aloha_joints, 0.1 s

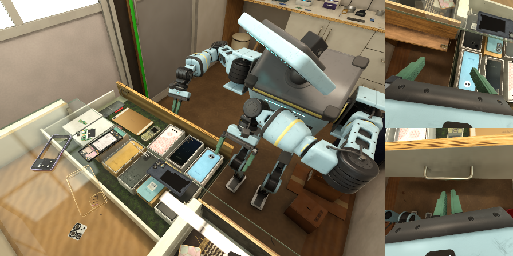R joints 136 138 -112 136 -95 51 -19, 288 -492 27, 58 15 -80, 26 -97 0, 11. L joints 132 3 -87 111 -115 100 105, 462 -61 158, 57 0 -82, 0 -100 0, 110. Torso joints 304. Camera 903 74 793, -55 -40 -73, -61 79 3
[2.301, 0.053, -1.523, 1.936, -1.999, 1.748, 1.834, 1.00, 2.372, 2.408, -1.954, 2.374, -1.660, 0.899, -0.328, 0.10, 0.304]

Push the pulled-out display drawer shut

[2.300, 0.053, -1.524, 1.934, -2.000, 1.747, 1.832, 1.00, 2.376, 2.385, -1.958, 2.367, -1.670, 0.895, -0.307, 0.10, 0.304]
